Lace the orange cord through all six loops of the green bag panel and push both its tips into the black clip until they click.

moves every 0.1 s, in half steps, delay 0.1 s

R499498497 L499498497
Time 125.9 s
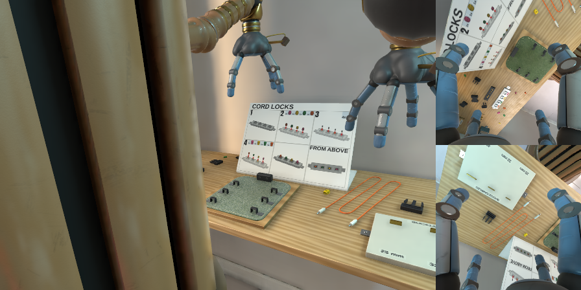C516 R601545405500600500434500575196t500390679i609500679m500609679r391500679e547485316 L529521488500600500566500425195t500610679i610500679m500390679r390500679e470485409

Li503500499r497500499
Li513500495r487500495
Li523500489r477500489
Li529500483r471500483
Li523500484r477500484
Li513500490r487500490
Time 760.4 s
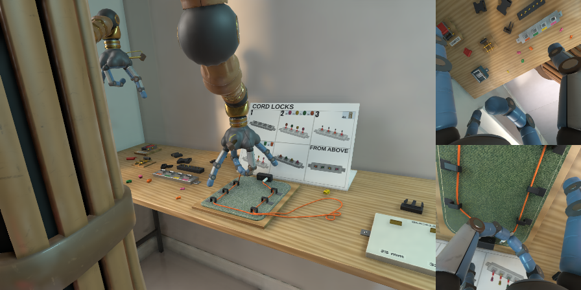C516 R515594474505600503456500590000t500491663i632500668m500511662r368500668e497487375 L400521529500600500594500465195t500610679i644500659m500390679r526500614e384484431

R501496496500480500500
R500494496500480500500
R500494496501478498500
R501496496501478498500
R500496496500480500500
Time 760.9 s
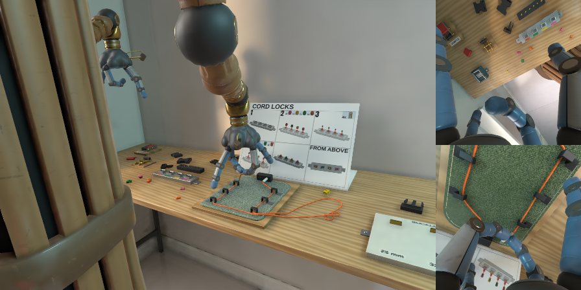C516 R516593474505600504439500579000t500491663i632500668m500511662r368500668e496487374 L400521529500600500594500465195t500610679i644500659m500390679r526500614e384484431

R500496496500480500500
R500496496500480500500
R500496496500480500500t500502498m500498499
R501496496500480500500
R501496496500484500500
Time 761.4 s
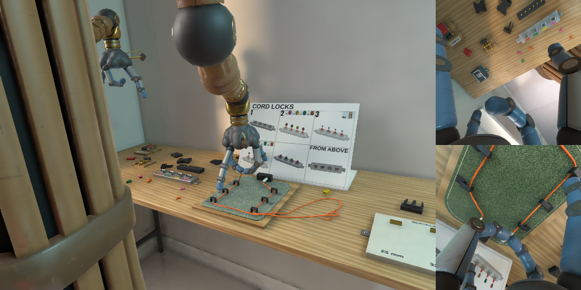C516 R516592473504600504425500567000t500491663i632500668m500511662r368500668e495487373 L400521529500600500594500465195t500610679i644500659m500390679r526500614e384484431

R501496496500490500500
R499498497500494500500
hold
hold
hold
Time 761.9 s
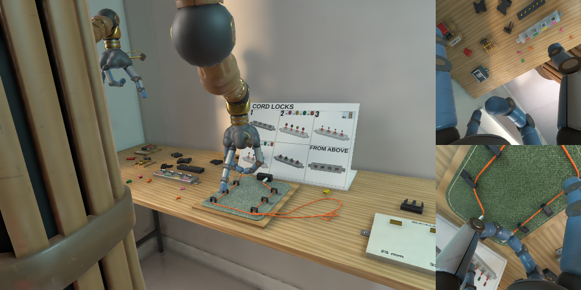C516 R516592473504600504418500558000t500491662i632500668m500511663r368500668e495487372 L400521529500600500594500465195t500610679i644500659m500390679r526500614e384484431

R501498498t500504497m500494497
Rt500507494i497500502m500490493r503500502
Rt500509493i494500504m500487491r507500504
Ri492500505m500487490r508500505
Ri492500505r508500505
Ri491500505r508500504
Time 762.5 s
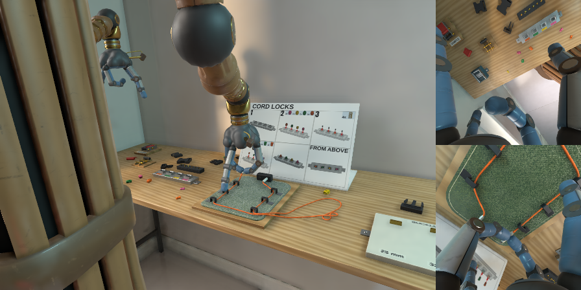C516 R516592473504600504418500558000t500491662i626500672m500510663r375500672e495487372 L400521529500600500594500465195t500610679i644500659m500390679r526500614e384484431

Ri493500504r505500503
hold
Ri496500501r503500501
Rr502500500
hold
Rr502500501
hold
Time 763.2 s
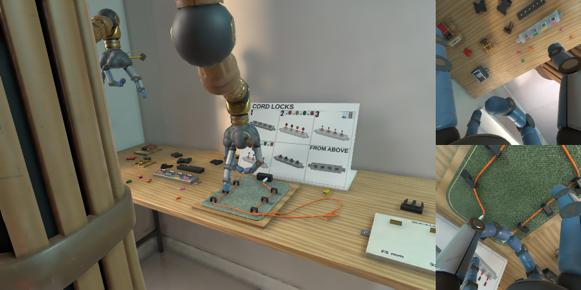C516 R516592473504600504418500558000t500491662i615500677m500510663r384500677e495487372 L400521529500600500594500465195t500610679i644500659m500390679r526500614e384484431

hold
Ri506500497r500500499
Ri507500496r509500504
Ri508500496
Ri507500496r509500503
Ri507500496r507500502
Ri506500496r505500502
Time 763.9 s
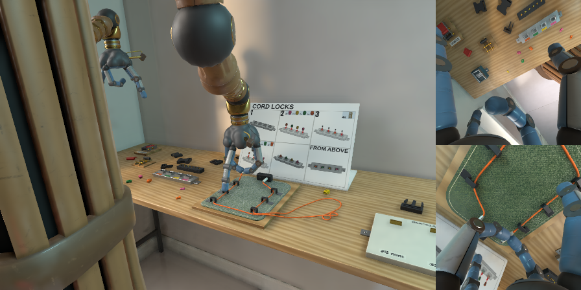C516 R516592473504600504418500558000t500491662i624500672m500510663r393500681e495487372 L400521529500600500594500465195t500610679i644500659m500390679r526500614e384484431

Ri506500496r506500502
Ri505500496
hold
hold
Ri506500495r500500499
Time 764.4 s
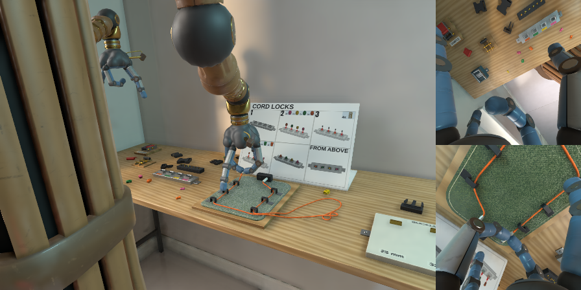C516 R516592473504600504418500558000t500491662i632500666m500510663r401500683e495487372 L400521529500600500594500465195t500610679i644500659m500390679r526500614e384484431

Ri507500495r502500500
Ri507500495r502500500
Rr504500500
hold
Rr503500500
Rr504500500
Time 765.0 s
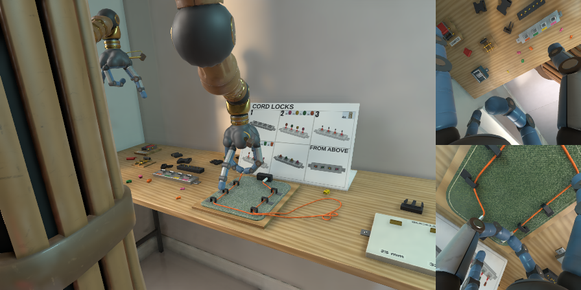C516 R516592473504600504418500558000t500491662i640500661m500510663r407500683e495487372 L400521529500600500594500465195t500610679i644500659m500390679r526500614e384484431

hold
hold
Rr504500500
Rr504500500
Rr504500500
Rr504500500
Rr504500500
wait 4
Rr503500500
hold
hold
Rr502500499
hold
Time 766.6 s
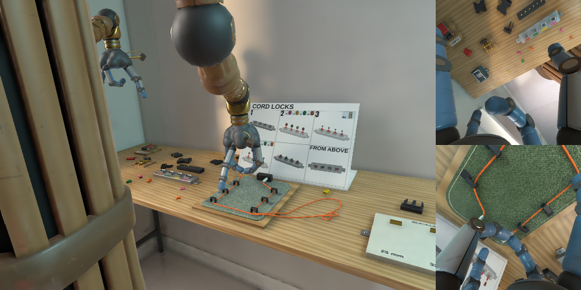C516 R516592473504600504418500558000t500491662i640500661m500510663r420500682e495487372 L400521529500600500594500465195t500610679i644500659m500390679r526500614e384484431

Rr502500499
hold
hold
hold
Rr503500499
hold
Rr503500499
Rr504500499
hold
Rr504500499
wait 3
R503498499
R505498498499500497500
R508500497498500495500
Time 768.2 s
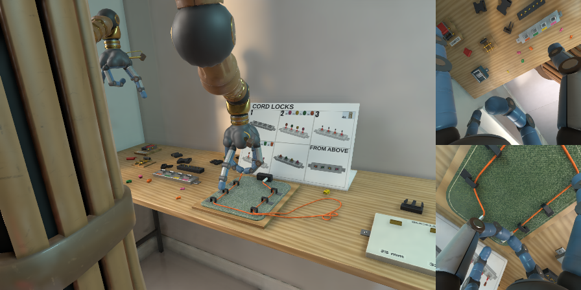C516 R516592473504600504418500558000t500491662i640500661m500510663r429500679e495487372 L400521529500600500594500465195t500610679i644500659m500390679r526500614e384484431

R509500499496500494500
R509498499496500494500
R510498497496500494500
R510498497496502494500
R510498497
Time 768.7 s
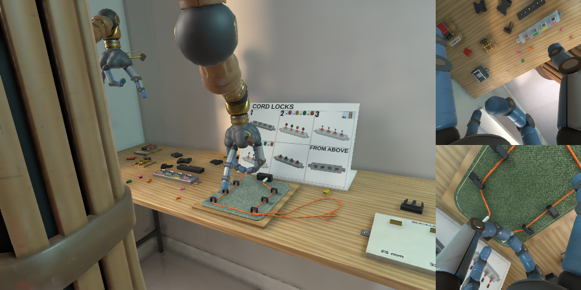C516 R518592473509600501419507558000t500491662i640500661m500510663r429500679e496487374 L400521529500600500594500465195t500610679i644500659m500390679r526500614e384484431

R510500497498500495500
R510500497496500494500
R509500499496500494500
R510502497496500494500
R510502497496500494500
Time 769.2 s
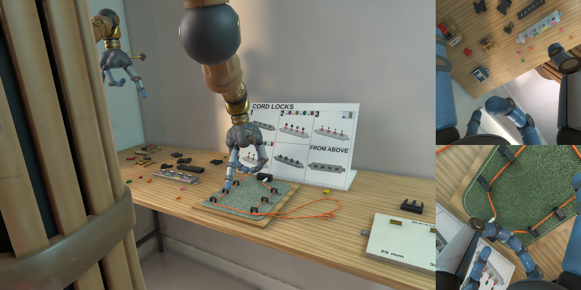C516 R521592473514599498419513558000t500491662i640500661m500510663r429500679e498487377 L400521529500600500594500465195t500610679i644500659m500390679r526500614e384484431

R510502497496500494500
R508502497496500494500
R508502497497500497500
R506506496497500497500
R503508497
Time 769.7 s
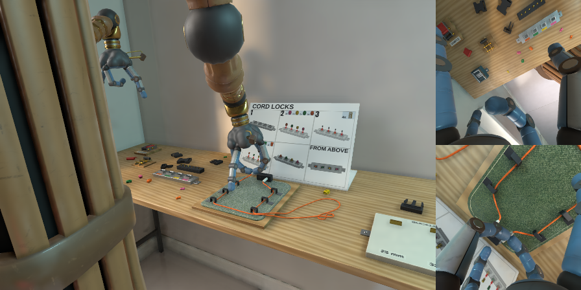C516 R524593472519598494420519557000t500491662i640500661m500510663r429500679e499486380 L400521529500600500594500465195t500610679i644500659m500390679r526500614e384484431

R501508498
R501508498
R501510496
R503510497
R503506499501500498500
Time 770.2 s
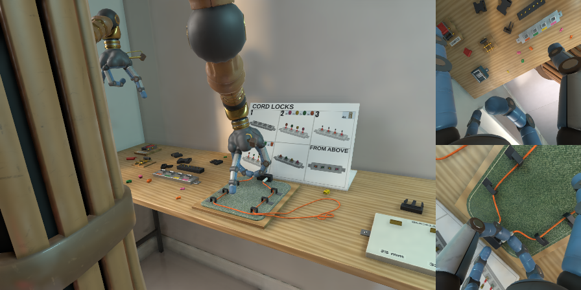C516 R524596472520598493420520557000t500491662i640500661m500510663r429500679e500486381 L400521529500600500594500465195t500610679i644500659m500390679r526500614e384484431

R501504498
hold
hold
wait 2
R499500497
hold
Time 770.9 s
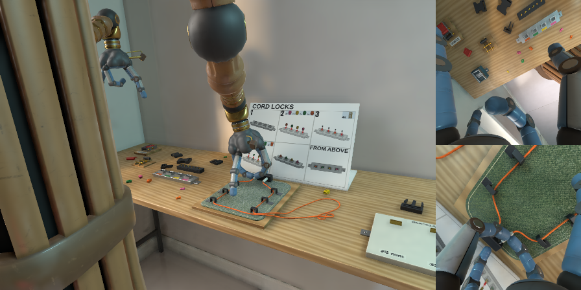C516 R525597472521598493421521557000t500491662i640500661m500510663r429500679e501486382 L400521529500600500594500465195t500610679i644500659m500390679r526500614e384484431

R501502498
R501504498
R501504498
R501504498
R501504498
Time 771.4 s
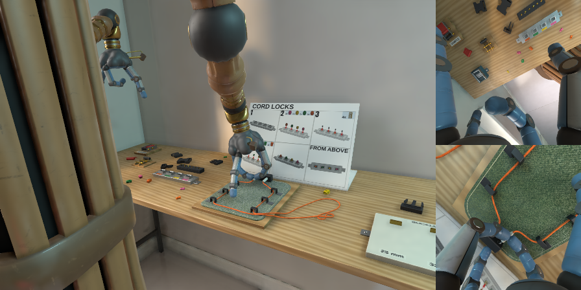C516 R525598472521598493421521557000t500491662i640500661m500510663r429500679e501486382 L400521529500600500594500465195t500610679i644500659m500390679r526500614e384484431

hold
R499502497
R499504497
hold
R501500498
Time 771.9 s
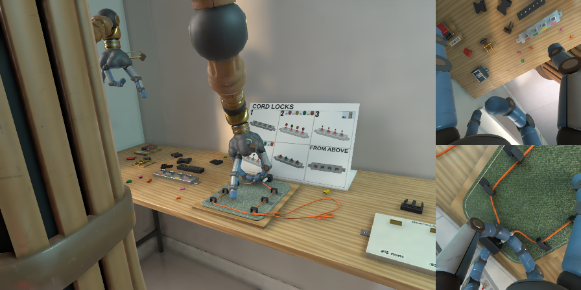C516 R525600472521598493421521557000t500491662i640500661m500510663r429500679e501485383 L400521529500600500594500465195t500610679i644500659m500390679r526500614e384484431

R501500498
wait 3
R501500498
R502500501
R502500501498500499500
hold
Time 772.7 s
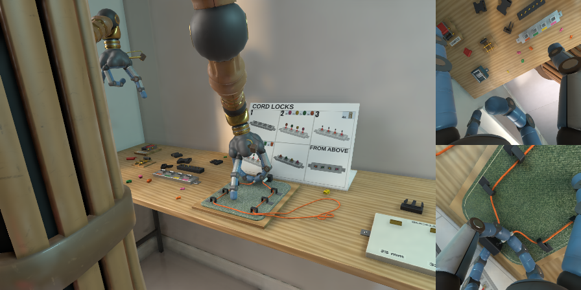C516 R525600472521598493421521557000t500491662i640500661m500510663r429500679e501485384 L400521529500600500594500465195t500610679i644500659m500390679r526500614e384484431

R501500498
R501500498
R502500501
hold
hold
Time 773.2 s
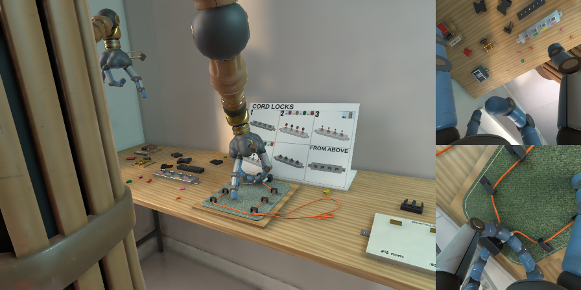C516 R525601472521597492421522557000t500491662i640500661m500510663r429500679e502485385 L400521529500600500594500465195t500610679i644500659m500390679r526500614e384484431

R501500498
hold
R501498498
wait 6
R500498500
R502498501
hold
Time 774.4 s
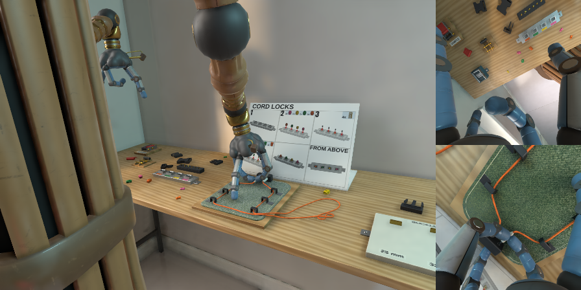C516 R526601473521597492421522557000t500491662i640500661m500510663r429500679e502485385 L400521529500600500594500465195t500610679i644500659m500390679r526500614e384484431

hold
R502498501
hold
hold
R502498501
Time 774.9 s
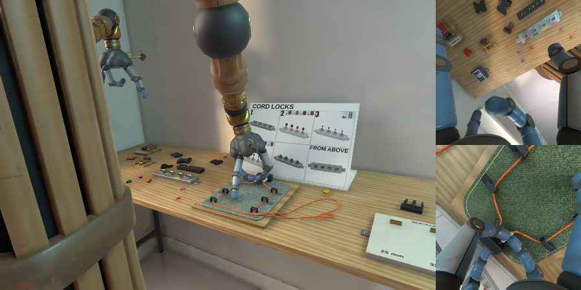C516 R526601473521597492421522557000t500491663i640500661m500510663r429500679e503485386 L400521528500600500594500465195t500610679i644500659m500390679r526500614e384484431

hold
hold
R502498501
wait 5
R502498501
hold
R503498503
hold
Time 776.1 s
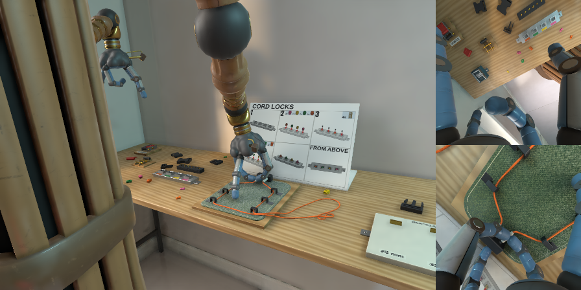C516 R526601474521597492421522557000t500491663i640500661m501510663r429500679e503484387 L400521529500600500594500465195t500610679i644500659m500390679r526500614e384484431

hold
R502498501
R503498503
hold
R503498503
R503498503
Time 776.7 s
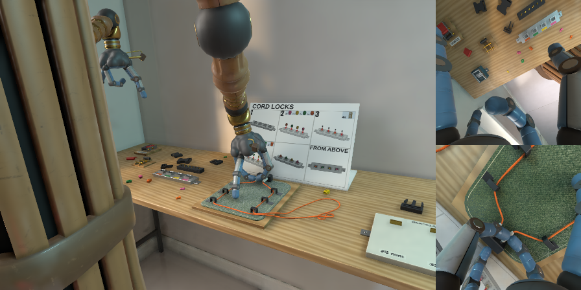C516 R527601474521597492421522557000t500491662i640500661m501510663r429500679e503484387 L400521528500600500594500465195t500610679i644500659m500390679r526500614e384484431

R505498504
hold
hold
R505498504
hold
hold
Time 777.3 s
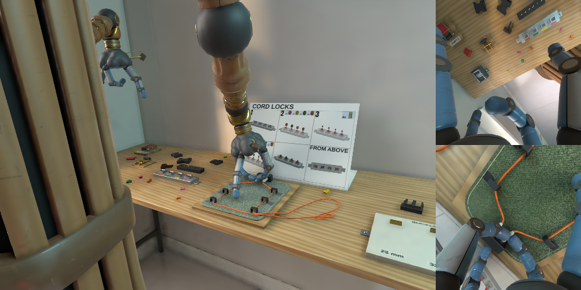C516 R527601474521597492421522557000t500491662i640500661m502510663r429500679e504484388 L400521528500600500594500465195t500610679i644500659m500390679r526500614e384484431

R503498503
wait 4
R504498506
hold
R504498506
hold
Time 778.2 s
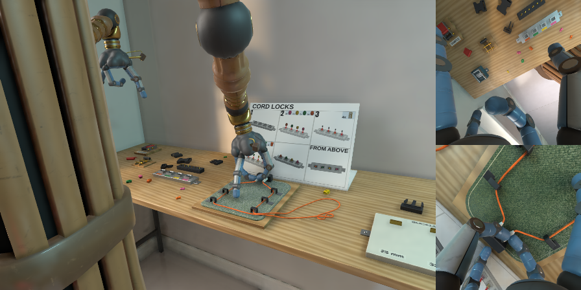C516 R527601475521597492421522557000t500491662i640500661m503510663r429500679e504484388 L400521528500600500594500465195t500610679i644500659m500390679r526500614e384484431

R504498506
R506498507
R506498507502500501500
hold
R505498504
R505498504500500500500
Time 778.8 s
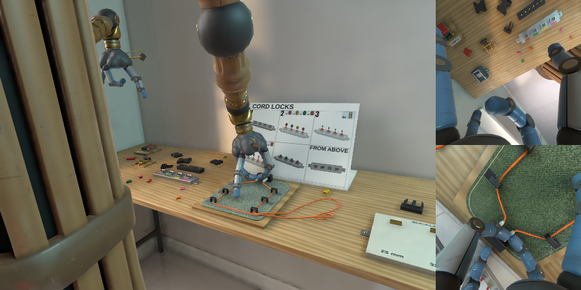C516 R528601476520598492421521557000t500491662i640500661m503510663r429500679e504484388 L400521529500600500594500465195t500610679i644500659m500390679r526500614e384484431

hold
R503498503
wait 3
R502498501
hold
R501498498
R499498497
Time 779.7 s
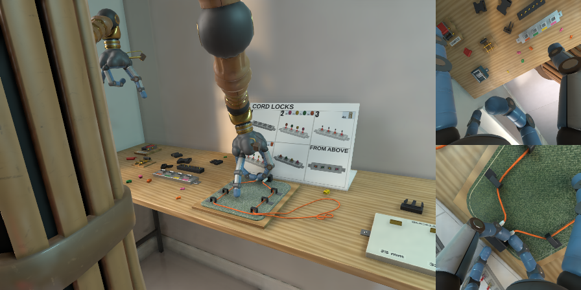C516 R528601476520598492421521557000t500491662i640500661m503510663r429500679e504484389 L400521529500600500594500465195t500610679i644500659m500390679r526500614e384484431

R498500495
hold
R497498492
R495498491
R495500491
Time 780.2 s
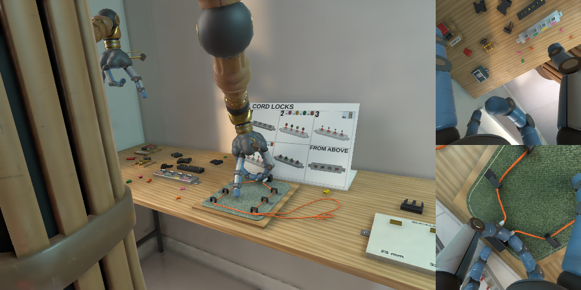C516 R528600475521598492421521557000t500491662i640500661m502510663r429500679e504484388 L400521529500600500594500465195t500610679i644500659m500390679r526500614e384484431

R495500491
R494500489
R494500489
R494500489
R494498489
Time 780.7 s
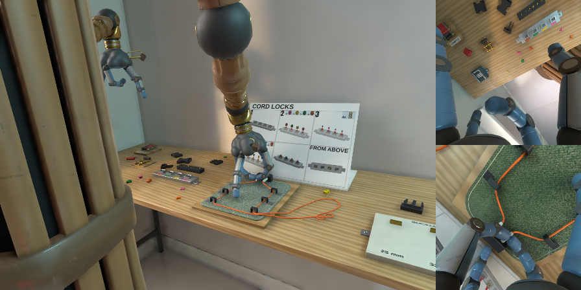C516 R527601475521598493421521557000t500491663i640500661m499510663r429500679e503484387 L400521529500600500594500465195t500610679i644500659m500390679r526500614e384485431

hold
hold
R497500492
hold
hold
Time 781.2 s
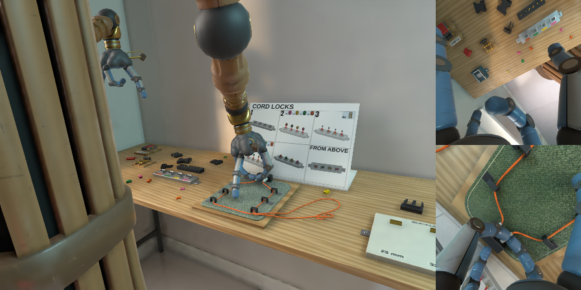C516 R527600474521598492421521557000t500491663i640500661m498510663r429500679e503484386 L400521529500600500594500465195t500610679i644500659m500390679r526500614e384485431

Rr501500500
R498500495t500505496m501492494
R500500496
R501498498
hold
R502500501
R504500501
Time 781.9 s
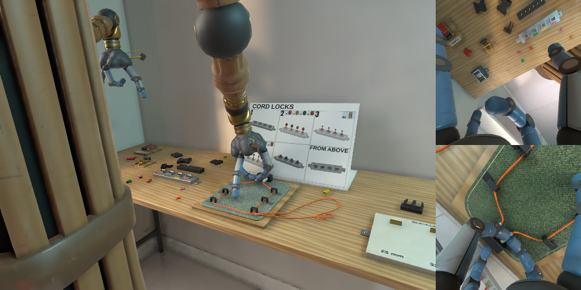C516 R527600474520598492421521557000t500491663i640500661m498510663r429500679e503484387 L400521528500600500594500465195t500610679i644500659m500390679r526500614e384484431

hold
R502498501
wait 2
Rt500498501m500498500
Rm501498500
hold
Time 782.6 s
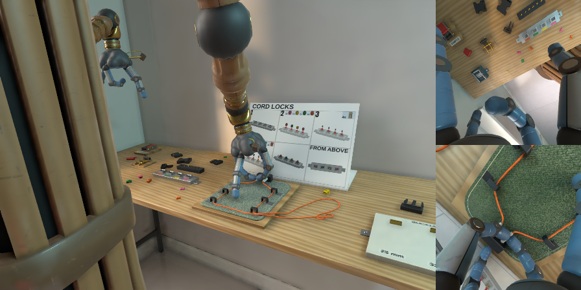C516 R527601474520598492421521557000t500491663i640500661m499510663r429500679e504484387 L400521528500600500594500465195t500610679i644500659m500390679r526500614e384484431

Rt500498501m501498500
hold
Rt500498501m499498500
Rt500498501m498498500
hold
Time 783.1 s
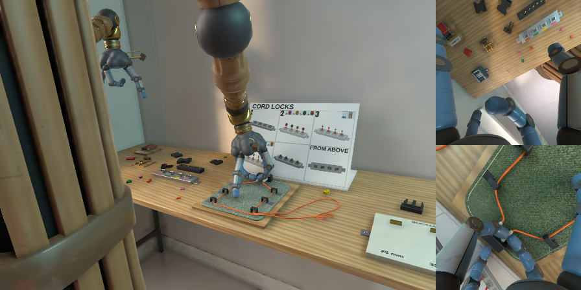C516 R527601475521598492421521557002t500488664i640500661m501509664r429500679e504484387 L400521529500600500594500465195t500610679i644500659m500390679r526500614e384484431

Rt500498500m498498500
Rt500498500
hold
Rt500498500
Rt500498500m499503502
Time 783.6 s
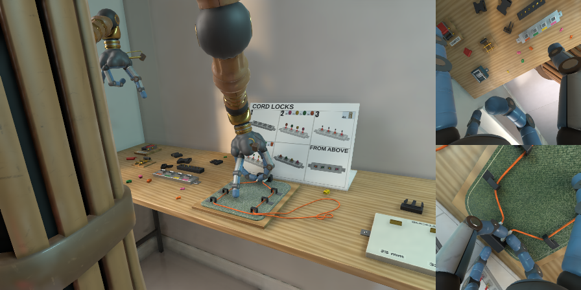C516 R527601475521598492421521557003t500485664i640500661m500507664r429500679e504484387 L400521529500600500594500465195t500610679i644500659m500390679r526500614e384484431

Rt500498500m500502500
Rt500498500
Rt500498500m500502500
Rm500502501
Rt500498500m499503502
Rm499503502
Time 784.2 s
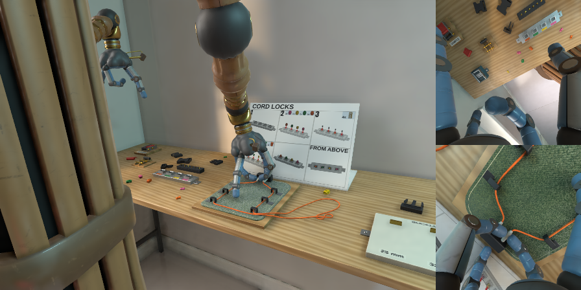C516 R527601475521598492421521557008t500483664i640500661m500510664r429500679e504484387 L400521529500600500594500465195t500610679i644500659m500390679r526500614e384484431

Rt500498500m499503502
Rm500503502
Rt500498500
Rm501502501
Rt500498500m501502500
Rt500498500m500502500
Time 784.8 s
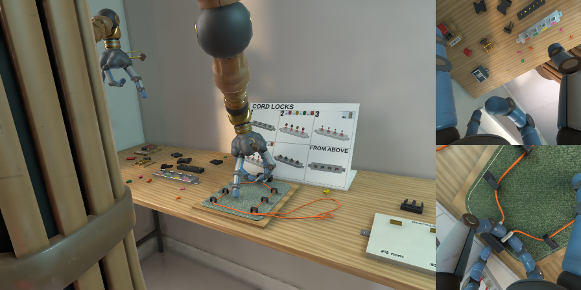C516 R527601475521598492421521557016t500480663i640500661m500515667r429500679e504484387 L400521529500600500594500465195t500610679i644500659m500390679r526500614e384484431

hold
R501496498t500498500m500503501
R498492499t500498500
R498488499t500498500m500503502
R497486497t500498500m500503502
R497484497501500503500t500498500m500503502
